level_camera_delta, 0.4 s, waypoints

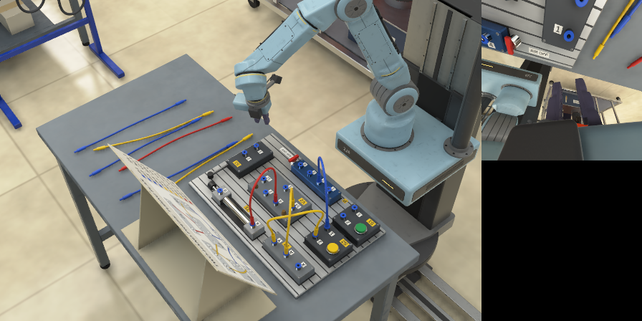R 4 1267 1305, 18 98 11, -91 12 41, 20. Base. Camera 1398, -4 74 67, 100 5 0

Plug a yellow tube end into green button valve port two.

R458520531539524480500 B500500500
